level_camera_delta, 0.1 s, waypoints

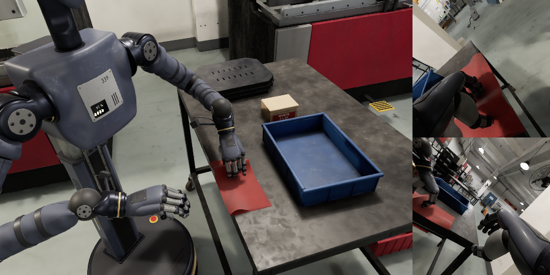R -126 621 497, 57 82 8, 80 -58 17, 36, tips 15 21 125, 21 72 125, 4 72 125, -12 73 121, -27 75 109. L 19 751 764, 0 100 -1, -25 1 97, 49, tips 14 -4 124, 21 -71 125, 4 -64 125, -12 -55 122, -28 -90 109. Camera 1616, -5 61 79, 100 8 0

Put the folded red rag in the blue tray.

R501500500500500500501t500500499i499501500m500501500l500500500 L500505501500500500487t501485500i500506499m500503500r500493500l500500500
